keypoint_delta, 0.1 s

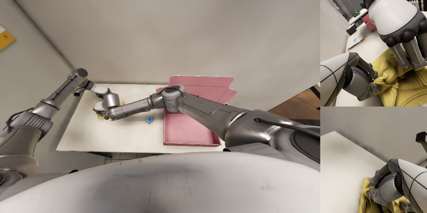R -387 673 336, -10 99 3, -97 -10 23, 0, tips 18 47 133, 26 62 135, 7 64 135, -11 58 131. L -393 672 458, 1 100 -1, -100 1 -2, 1, tips 18 -44 132, 27 -60 135, 7 -62 135, -11 -55 131. Base. Camera 724, 0 86 51, 100 0 0

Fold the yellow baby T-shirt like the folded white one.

R499502499494499502494498502t499499500i498498499m500498500r500506500 L501501499497499501488500501t499499499i497501499m499501498r500492500 B500500500
